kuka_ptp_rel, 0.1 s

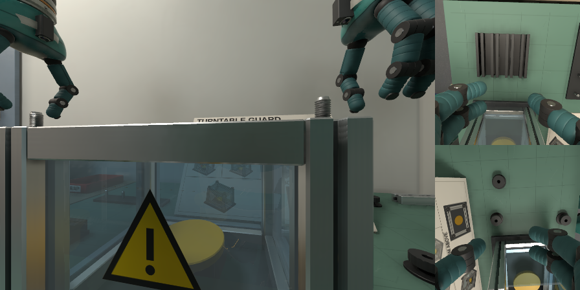R joints 133 103 -74 132 -52 102 90, 306 -279 239, -1 1 -100, -89 45 2, 46, tips 0 -32 145, 12 31 146, -12 31 147. L joints 131 69 -84 94 -65 98 26, 498 194 237, -1 0 -100, 88 -48 0, 43, tips 0 31 145, 12 -30 146, -12 -30 146. Torso joints 418. Base. Head -17 0. Camera 187 -27 173, 96 -30 0, -30 -96 0

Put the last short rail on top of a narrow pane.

R: PTP_REL {A1 -1.16, A2 3.15, A3 0.08, A4 -1.27, A5 -1.10, A6 1.36, A7 -4.43}
R: GRIP(46.0)
L: PTP_REL {A1 -0.02, A2 -0.02, A3 -0.01, A4 -0.06, A5 -0.01, A6 0.00, A7 -0.04}
L: GRIP(43.6)
